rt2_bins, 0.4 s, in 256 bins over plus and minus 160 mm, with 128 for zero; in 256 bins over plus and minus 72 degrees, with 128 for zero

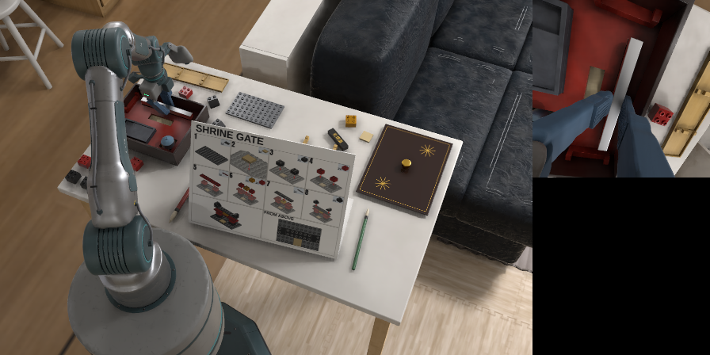R 644 63 36, 8 -4 -100, 93 -36 9, 15. Base. Camera -528 -422 1376, 56 10 -82, 7 -100 -7

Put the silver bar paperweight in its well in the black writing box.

0 128 130 127 130 127 128 254 128 128 128
